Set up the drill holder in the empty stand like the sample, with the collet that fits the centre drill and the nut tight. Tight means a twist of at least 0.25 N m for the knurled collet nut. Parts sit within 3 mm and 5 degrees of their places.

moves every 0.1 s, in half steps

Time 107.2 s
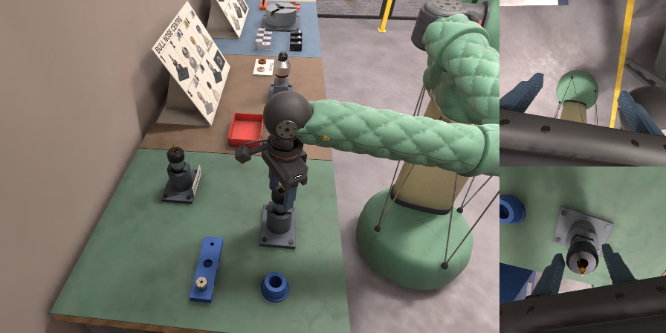C543 R516643378500600497459502591056e638607375 L667599347499600501407499537110e791568338

R498498502
hold
R498498502500496500500
R500498502500482500500
R500498502500466500500
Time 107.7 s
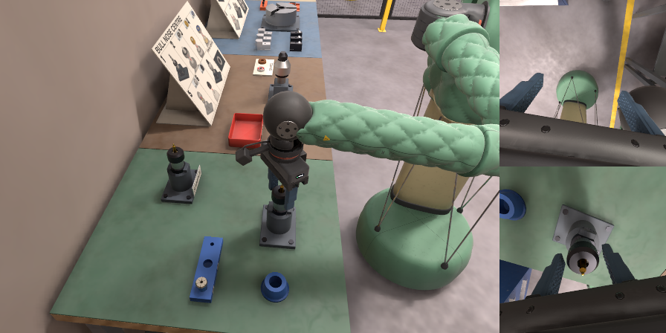C543 R515643378500600498451502587056e638607375 L667599347499600501407499537110e791568338

R499498504500446500500
R499498504500428500500
R498498502500414500500
R498498502500406500500
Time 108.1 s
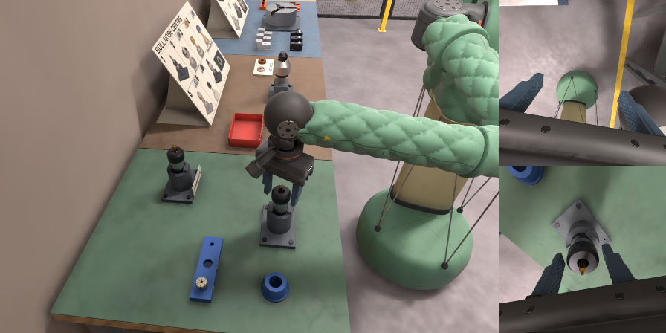C543 R514643379501600498412502547056e638608375 L667599347499600501407499537110e791568338

R499500504500402500500
R499500504500398498500
R500498502500400498500
R500498502500402500500
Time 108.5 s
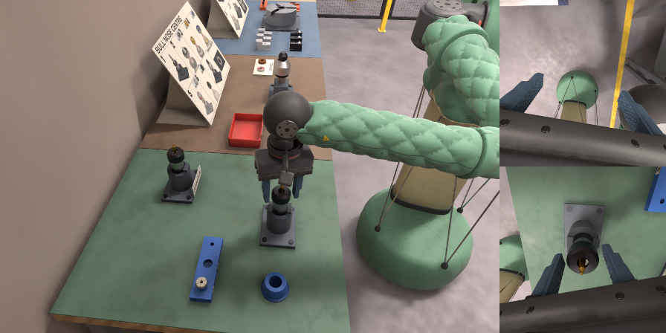C543 R513643378503600499403503474056e638609375 L667599347499600501407499537110e791568338

R498498502500400500500
R498498502500400500500
R499498504500400500500
R499498504500400500500
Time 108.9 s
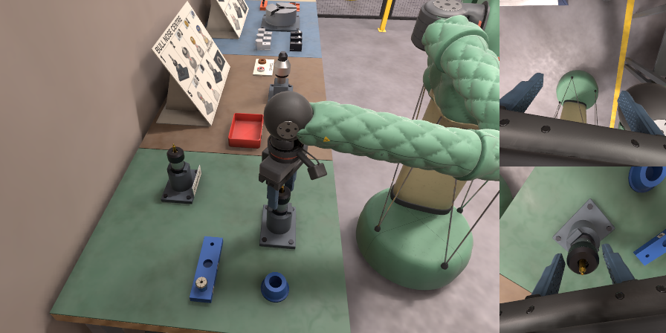C543 R512643377502600502448503415056e638610376 L667599347499600501407499537110e791568338

R498498502500400500500
R498498502500402500500
R501498504500400500500e492524503
R501498504500402498500
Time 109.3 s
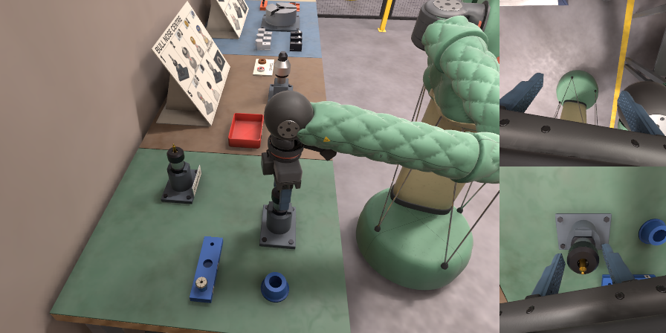C543 R513643375501600503520503402056e638613376 L667599347499600501407499537110e791568338

R498500502500402498500
R498498502500400500500
R498498502500400500500
R500498502500400500500
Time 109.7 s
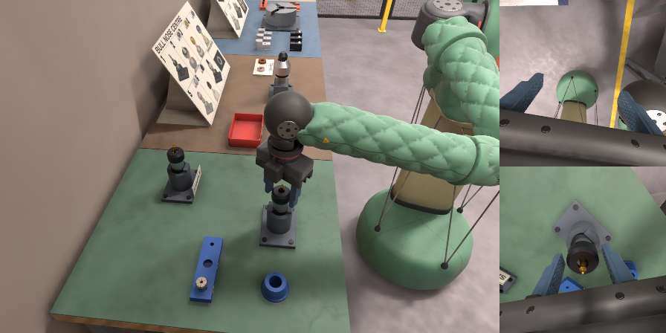C543 R514643375499600503581503442056e637616376 L667599347499600501407499537110e791568338

R498498502500400500500
R498498502500400498500
R499498504500400498500
R499498504500402500500
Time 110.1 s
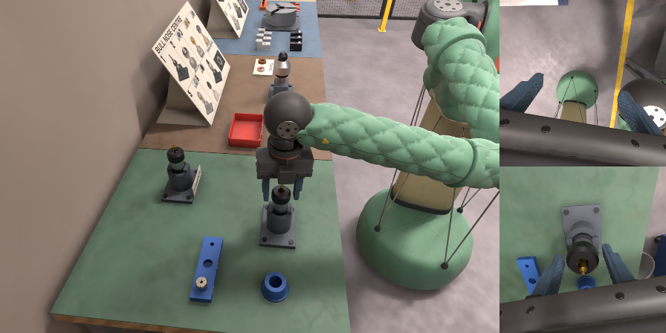C543 R516643375497600502599503513056e636618377 L667599347499600501407499537110e791568338

R499498504500402500500
R498498502500402498500
R498498502500408498500
R498498502500420500500
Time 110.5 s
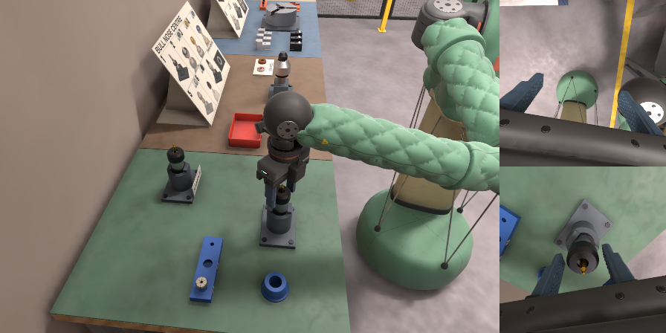C543 R516643376497600500567502574056e635621377 L667599347499600501407499537110e791568338

R499498504500438500500
R499498504500454500500
R499498504500476500500
hold
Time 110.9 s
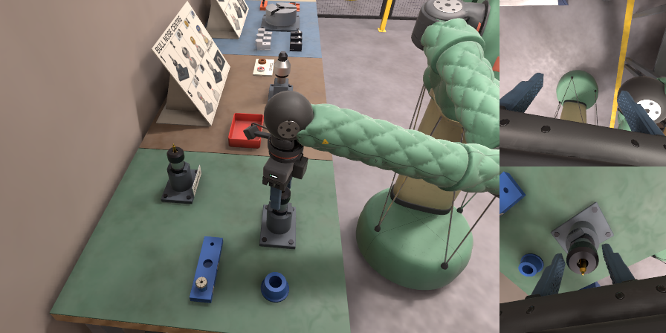C543 R516643377497600499543502590056e635623378 L667599347499600501407499537110e791568338

hold
R500498502500500498493
hold
hold
R499498504498500500493
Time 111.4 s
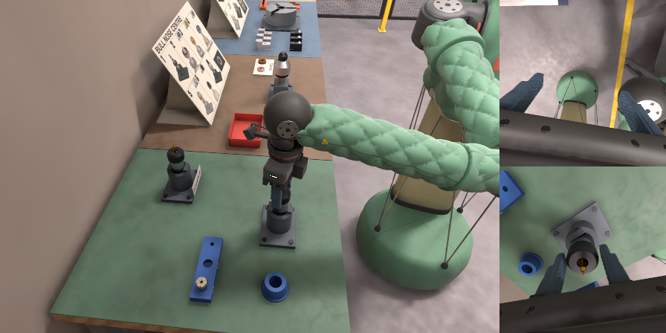C543 R516643377498600499543502590049e635623378 L667599347499600501407499537110e791568338

hold
R498498502500500500493
hold
hold
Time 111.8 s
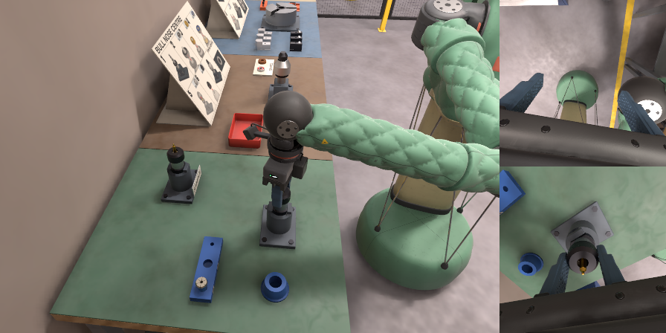C543 R516643377498600499543502590041e635622378 L667599347499600501407499537110e791568338

hold
R499498504500500500493
R499498504500500500504
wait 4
R499500504500512500500
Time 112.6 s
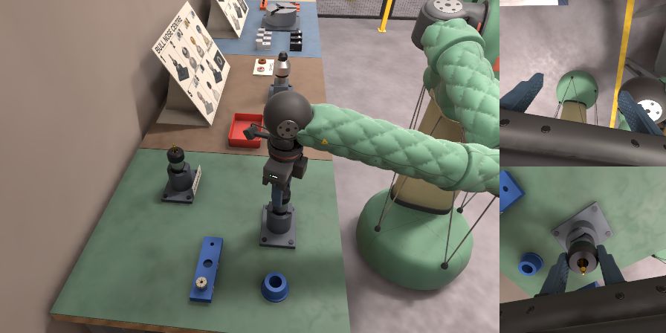C543 R516643377498600499543502590041e635622377 L667599347499600501407499537110e791568338

R499500504500524500500
R499500504500536500500
R499500504500546500500
R499500504500560500500
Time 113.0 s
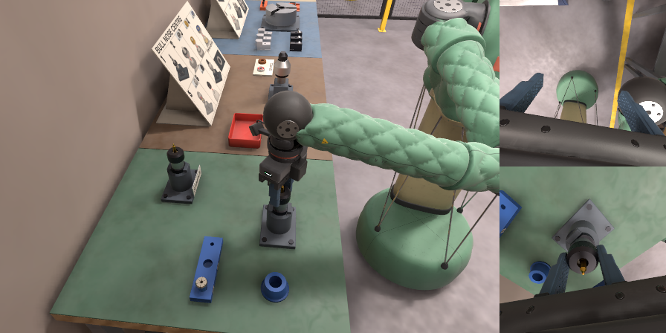C543 R516643376497600499564502577041e635621377 L667599347499600501407499537110e791568338

R499500504500570500500
R499500504500574500500
R499500504500576500500
R499500504500576502500
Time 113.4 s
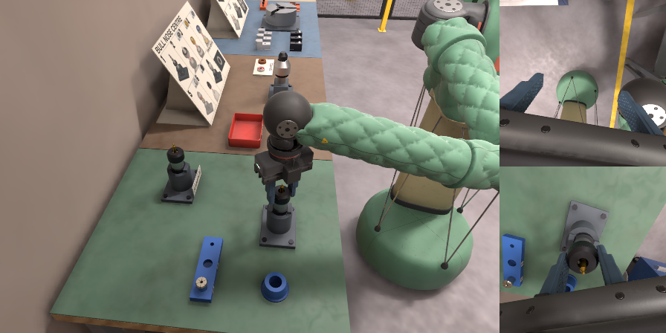C543 R516643375497600501594502533041e636619377 L667599347499600501407499537110e791568338

R499500504500578502500
R499500504500576500500
R499500504500574500500
R499500504500576500500
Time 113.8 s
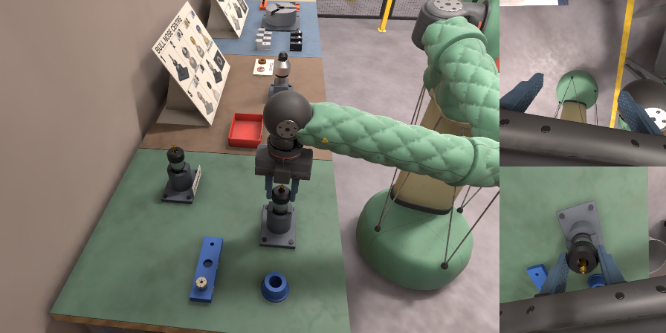C543 R515643375498600502597502477041e636617376 L667599347499600501407499537110e791568338

R499500504500576500500
R501500504500578500500
R501500504500576502500
R501500504500566500500
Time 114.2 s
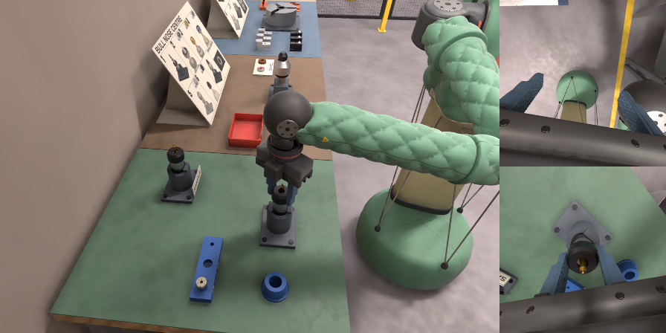C543 R514643375499600503570502428041e637615376 L667599347499600501407499537110e791568338

R501500504500554500500
R499500504502542500500
R499500504502528500500
R499500504500516500500
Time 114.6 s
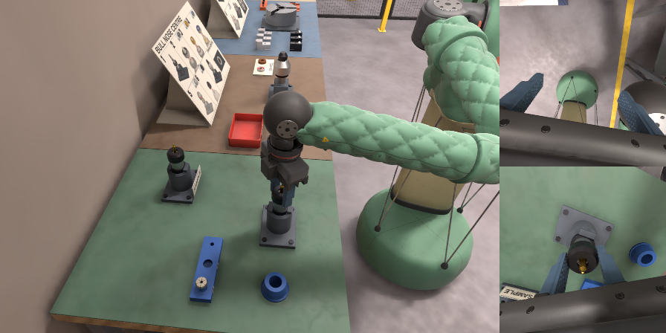C543 R513643375500600503544502410041e637614376 L667599347499600501407499537110e791568338

hold
hold
R501500504502510500500
R501502504502524500500
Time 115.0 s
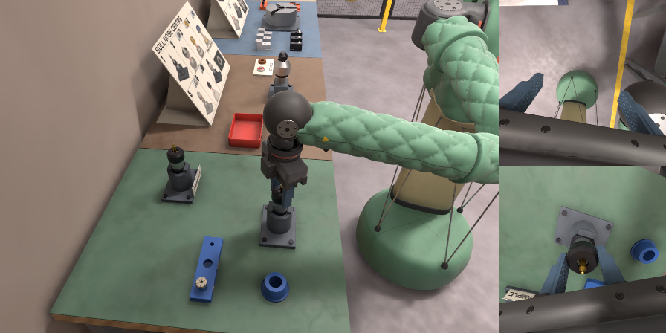C543 R513643375501600503539502408041e637613376 L667599347499600501407499537110e791568338

R501500504500536500500
R501500504500548500500
R501500504500562500500
R501500504502574500500
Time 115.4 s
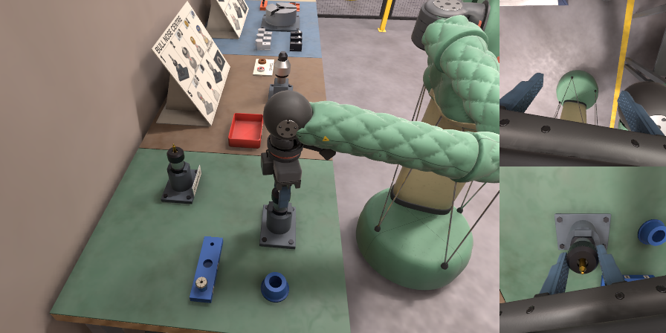C543 R513643376501600502505502400041e637612376 L667599347499600501407499537110e791568338

R501500504502578500500
R501500504500580500500
R501500504500578500500
R501500504500578500500
